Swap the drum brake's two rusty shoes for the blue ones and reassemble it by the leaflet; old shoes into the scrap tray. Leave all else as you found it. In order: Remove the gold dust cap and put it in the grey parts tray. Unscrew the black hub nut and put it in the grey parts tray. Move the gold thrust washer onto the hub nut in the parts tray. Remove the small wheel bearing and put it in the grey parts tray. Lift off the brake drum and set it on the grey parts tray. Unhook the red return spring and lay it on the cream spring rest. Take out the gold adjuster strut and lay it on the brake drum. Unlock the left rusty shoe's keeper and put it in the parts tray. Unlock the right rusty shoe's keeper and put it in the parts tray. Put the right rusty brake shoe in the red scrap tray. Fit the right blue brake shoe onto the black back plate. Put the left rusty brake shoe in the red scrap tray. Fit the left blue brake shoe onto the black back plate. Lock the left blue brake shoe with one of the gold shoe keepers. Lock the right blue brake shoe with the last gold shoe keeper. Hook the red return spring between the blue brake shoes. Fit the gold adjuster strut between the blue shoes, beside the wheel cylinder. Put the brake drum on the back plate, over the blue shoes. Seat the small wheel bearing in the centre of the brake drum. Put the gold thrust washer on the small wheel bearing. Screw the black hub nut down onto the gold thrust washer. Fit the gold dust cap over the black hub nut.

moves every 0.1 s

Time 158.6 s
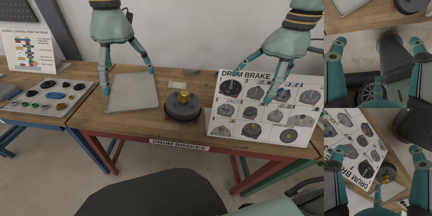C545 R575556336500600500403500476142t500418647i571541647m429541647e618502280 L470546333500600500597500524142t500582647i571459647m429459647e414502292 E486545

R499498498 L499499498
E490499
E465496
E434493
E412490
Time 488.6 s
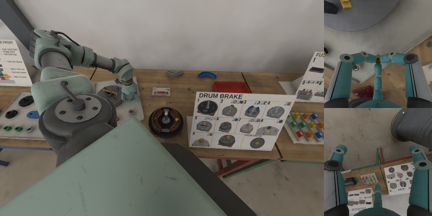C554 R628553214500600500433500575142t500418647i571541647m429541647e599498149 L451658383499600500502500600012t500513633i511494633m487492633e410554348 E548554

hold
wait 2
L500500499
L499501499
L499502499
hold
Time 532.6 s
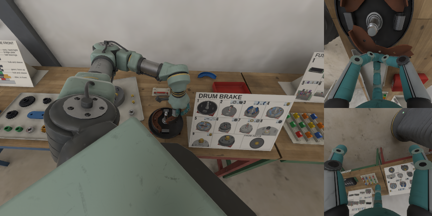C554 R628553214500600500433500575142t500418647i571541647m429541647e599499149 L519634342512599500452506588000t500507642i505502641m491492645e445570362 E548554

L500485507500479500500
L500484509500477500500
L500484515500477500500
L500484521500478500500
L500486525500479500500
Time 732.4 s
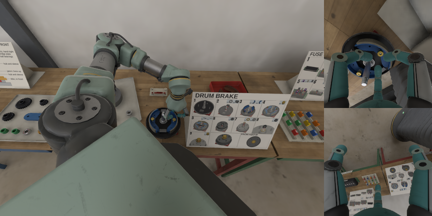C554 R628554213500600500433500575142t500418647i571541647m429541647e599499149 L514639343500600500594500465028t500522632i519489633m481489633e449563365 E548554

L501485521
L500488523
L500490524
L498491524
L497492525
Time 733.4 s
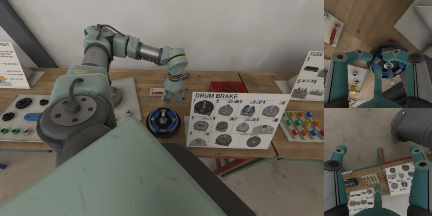C554 R628554213500600500433500575142t500418647i571541647m429541647e599499149 L511633364499600500589500454028t500522632i519489633m481489633e443557364 E548554

L487500523500519499500
L487501523500519500500
L487501523500519500500
L487501522501518500500
L487501521500518500500
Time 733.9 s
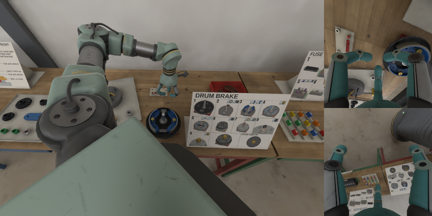C554 R628554213500600500433500575142t500418647i571541647m429541647e599499149 L506634374500600500572500431028t500522632i519489633m481489633e439555363 E548554

L488501520500519500500
L488501520500519500500
L490500517501519500500
L492499513501517500500
L495499507500512500500
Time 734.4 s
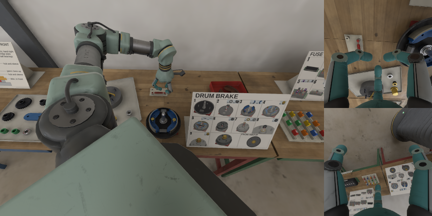C554 R628553213500600500433500575142t500418647i571541647m429541647e599499149 L501635382500600500550500413028t500522632i519489633m481489633e437554362 E548554

L497499503500506500500
hold
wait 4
L500499498
hold
hold
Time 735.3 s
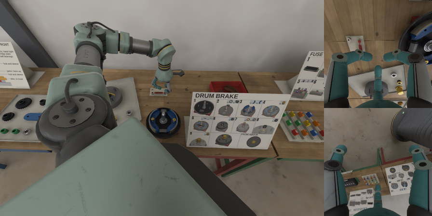C554 R628553213500600500433500575142t500418647i571541647m429541647e599499149 L501635383500600500545500411028t500522632i519489633m481489633e437554362 E548554

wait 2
Lt500507506i506497506m494496506
Lt500525514i522487514m478487514
Lt500544515i537479515m463479515
Lt500547508i543475507m457475507
Lt500534500i531482500m469482500
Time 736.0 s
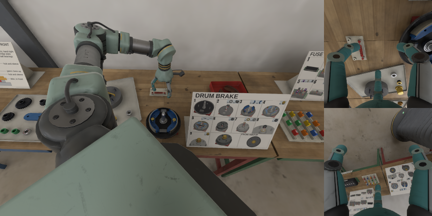C554 R628554213500600500433500575142t500418647i571541647m429541647e599499149 L501635383500600500545500411110t500564649i554469650m446469649e437554362 E548554

Lt500518497
hold
hold
Lt500501500
L499499501500501500500t500492501i496502500m505502500
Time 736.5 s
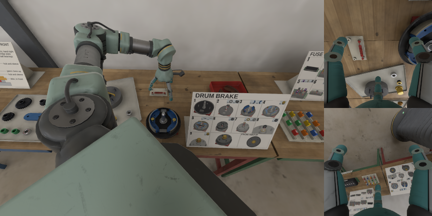C554 R628554213500600500433500575142t500418647i571541647m429541647e599499149 L501635383500600500545500411142t500582646i570460647m430460647e437554362 E548554

L497501507499506499500t500486501i490505500m510506500
L494504514498510499500t500488500i491505500m509505500
L490508522498513499500t500492499i491505499m509505499
L488511528498514499500t500495499i492505499m509505499
L486512532498514499500t500496500i491505500m509505500
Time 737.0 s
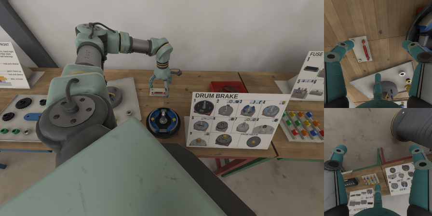C554 R628554213500600500433500575142t500418647i571541647m429541647e599499149 L498638390501600497532497405115t500566647i557467647m444468647e438555363 E548554

L486513532497514499500t500495500i490506500m510506500
L487516530497514499500t500493500i490506500m511506500
L489521526498514499500t500492500i490506500m510506500
L492527520498514499500t500492500i490506500m510506500
L494530513498515500500t500492500i490506500m510506500
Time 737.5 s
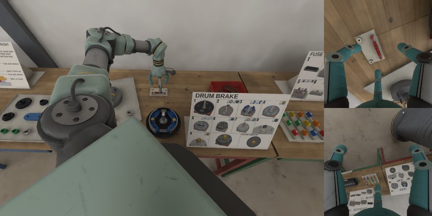C554 R628553213500600500433500575142t500418647i571541647m429541647e599499149 L494645402501600493513493401088t500557647i544475647m457475647e444560364 E548554

L496526507498515500500t500492500i490506500m510506500
L498518502499513500500t500492500i489506500m510506500
L499509500499508500500t500489500i489506500m511506500
Lt500488500i489506500m510506500
Lt500488500i495503500m505503500
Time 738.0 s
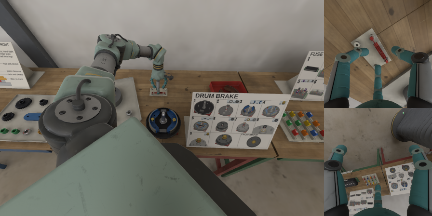C554 R628553213500600500433500575142t500418647i571541647m429541647e599499149 L492655405499599490495490401055t500543647i528484647m473484647e450564364 E548554

Lt500488500i496502500m503502500
Lt500497499i498501499m502501499
Lt500495498i491505497m509505497
Lt500495500i499501500m501500500
Lt500494499i494503498m505503498
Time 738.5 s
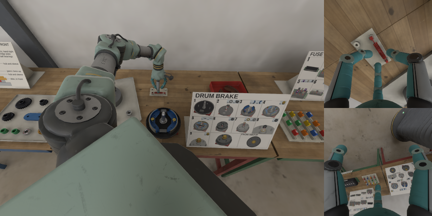C554 R628553213500600500433500575142t500418647i571541647m429541647e599499149 L492655405499599489495489401033t500529646i519489645m481489645e450564364 E548554

Lt500501501i503498501m497498501
L499499498t500499501
L499502498t500499501
L499506497500499500500i502499501m498499501
L499507497500498500500
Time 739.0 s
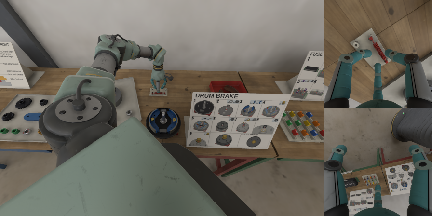C554 R628553213500600500433500575142t500418647i571541647m429541647e599499149 L492656405499599489495489401035t500526647i522487646m478487646e450565364 E548554

L499507497
hold
hold
hold
hold
L500500499
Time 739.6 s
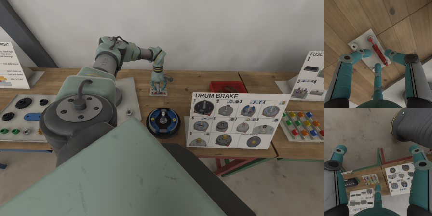C554 R628553213500600500433500575142t500418647i571541647m429541647e599499149 L492658404499599489496489401036t500526647i522487647m478487647e450566364 E548554

L500502499
L500504499
L500504499
L500505499
L499505499
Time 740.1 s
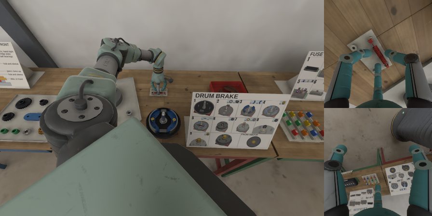C554 R628553213500600500433500575142t500418647i571541647m429541647e599499149 L492660404499599489496489401036t500526647i522487647m478487647e451567364 E548554

L499504498
hold
L500499499
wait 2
Lt500498500i498501500m501501500
Lt500495500i495503500m504503500
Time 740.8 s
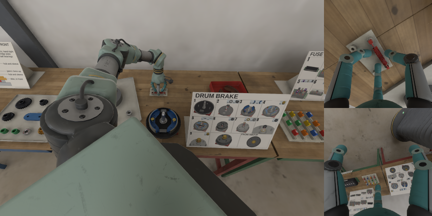C554 R628553213500600500433500575142t500418647i571541647m429541647e599499149 L492661404499599489496489401034t500525647i521487647m478487647e452568364 E548554

Lt500495500
Lt500495500i495503500m504503500
Lt500495500i495503500m505502500
Lt500495500i495503500m505502500
Lt500495500i495503500m505502500
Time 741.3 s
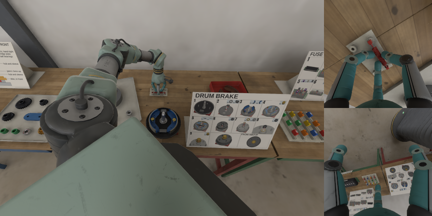C554 R628553213500600500433500575142t500418647i571541647m429541647e599499149 L492661404499599489496489401018t500517647i514491647m485491647e452568364 E548554

Lt500500499i495503500m505503500
Li495504500m505503500
Lt500500499i494504499m505504499
Li499501499m505504499
Lt500499500m505504500
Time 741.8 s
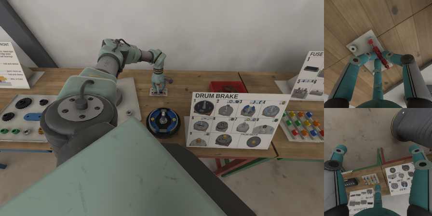C554 R628553213500600500433500575142t500418647i571541647m429541647e599499149 L492661404499599489496489401012t500519647i510494647m491494647e452568364 E548554

Lt500499500m505503500
Lm505504500
Lt500496498i495504497m504504496
Lt500494498i493505497m505505495
Lm505505495
